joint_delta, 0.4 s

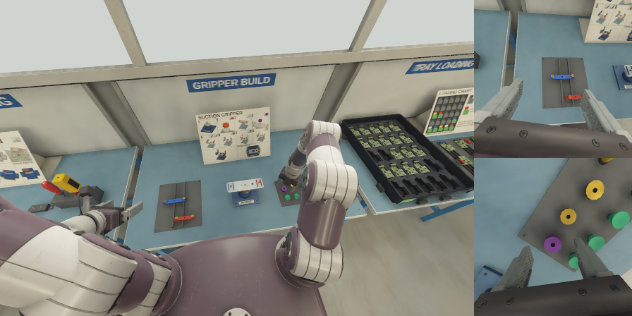R joints 22 48 37 79 1 15 -161, 422 -334 57, 1 0 -100, -67 -74 -1, 68. L joints 60 -1 30 138 94 39 20, 307 336 308, 66 -12 -75, -20 -98 -1, 94. Torso joints 905. Base. Camera 16 -11 893, 60 -9 -80, -15 -99 0

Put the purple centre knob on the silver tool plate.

R499507500495499498503478 L499500500500501500500500 B500500500
